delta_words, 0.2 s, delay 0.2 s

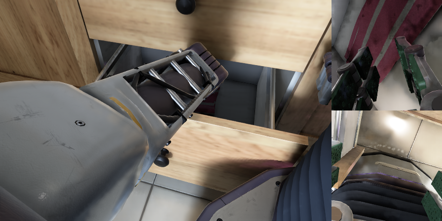R 292 270 247, 0 100 0, 96 0 -29, 112. L 20 446 436, -11 81 57, 58 52 -63, 35. Camera 616, -2 75 66, 100 2 0

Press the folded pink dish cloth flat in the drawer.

R right 0 tipaway 0 L right 20 down 3 near 3 tipaway 1 ccw 10 tipright 13
